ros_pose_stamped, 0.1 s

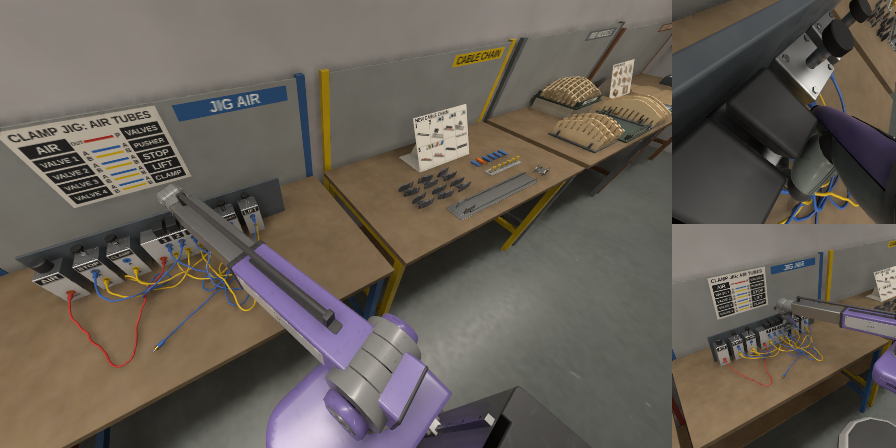R 819 102 91, 1 40 -92, -18 -90 -39, 0, tips 17 36 104, 20 58 103, 7 32 70, -8 29 64, -17 31 56. Base. Camera 16 119 838, 51 -45 -73, -66 -75 0
pose: {position: {x: 0.8190, y: 0.1019, z: 0.0913}, orientation: {x: -0.975, y: 0.090, z: 0.013, w: 0.202}}
gripper: {position: 0.0000}
thumb: {thumb_x: 0.0172, thumb_y: 0.0362, thumb_z: 0.1044}
index: {index_x: 0.0201, index_y: 0.0578, index_z: 0.1028}
middle: {middle_x: 0.0069, middle_y: 0.0322, middle_z: 0.0701}
ring: {ring_x: -0.0078, ring_y: 0.0287, ring_z: 0.0636}
little: {little_x: -0.0170, little_y: 0.0310, little_z: 0.0560}
base: {forward: 0.0000, left: 0.0000, turn_left: 0.000}

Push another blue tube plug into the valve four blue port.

pose: {position: {x: 0.8226, y: 0.1015, z: 0.0914}, orientation: {x: -0.975, y: 0.088, z: 0.013, w: 0.202}}
gripper: {position: 0.0001}
thumb: {thumb_x: 0.0200, thumb_y: 0.0509, thumb_z: 0.0953}
index: {index_x: 0.0218, index_y: 0.0435, index_z: 0.0925}
middle: {middle_x: 0.0069, middle_y: 0.0322, middle_z: 0.0703}
ring: {ring_x: -0.0087, ring_y: 0.0291, ring_z: 0.0624}
little: {little_x: -0.0169, little_y: 0.0312, little_z: 0.0569}
